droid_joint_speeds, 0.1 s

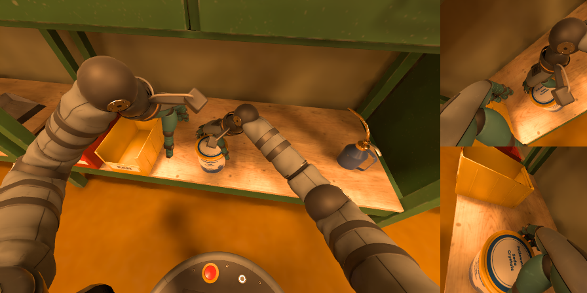R joints 54 1 -51 68 47 -67 -9, 513 96 102, 0 0 -100, 56 83 0, 96, tips 15 -17 121, 21 118 116, 3 114 122, -13 109 120, -27 103 103. L joints 59 43 -33 132 55 -115 57, 405 160 277, 0 0 -100, -100 0 0, 96, tips 15 12 123, 21 -106 124, 4 -106 125, -13 -107 122, -28 -104 102. Torso joints 205. Camera 129 13 595, 62 10 -78, 15 -99 0

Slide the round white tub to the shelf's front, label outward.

[0.04, 0.01, 0.02, 0.06, 0.01, -0.07, 0.04, 0.00, 0.004, -0.066, -0.042, 0.000, 0.049, -0.037, 0.004, 0.057, -0.048, 0.005, 0.048, -0.032, 0.000, 0.053, -0.044, 0.00, 0.00, 0.00, 0.00, 0.00, 0.00, 0.00, 0.00, 0.000, 0.000, 0.000, 0.000, 0.000, 0.000, 0.000, 0.000, 0.000, 0.000, 0.000, 0.000, 0.000, 0.000, 0.000, 0.000]
